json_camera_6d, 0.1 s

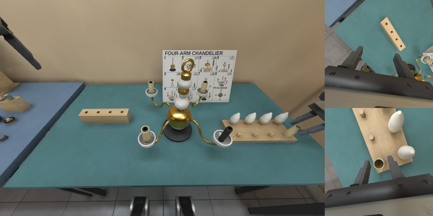R 579 83 464, -38 60 70, 15 -71 69, 43. L -354 -90 257, -8 53 84, 77 -50 39, 76. Base. Head 0 46. Camera 478, 0 -70 -72
{"right": {"position": [0.579, 0.083, 0.464], "rotation": [-0.913, -0.365, -0.184, 0.146, -0.710, 0.689], "gripper": 0.043}, "left": {"position": [-0.354, -0.090, 0.257], "rotation": [-0.635, -0.679, 0.368, 0.768, -0.504, 0.395], "gripper": 0.076}, "base": [0.000, 0.000, 0.000], "head": [-0.001, 0.800]}

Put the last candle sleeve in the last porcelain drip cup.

{"right": {"position": [0.578, 0.093, 0.476], "rotation": [-0.913, -0.365, -0.183, 0.146, -0.711, 0.688], "gripper": 0.043}, "left": {"position": [-0.354, -0.090, 0.257], "rotation": [-0.635, -0.679, 0.368, 0.768, -0.504, 0.395], "gripper": 0.076}, "base": [0.000, 0.000, 0.000], "head": [0.001, 0.797]}
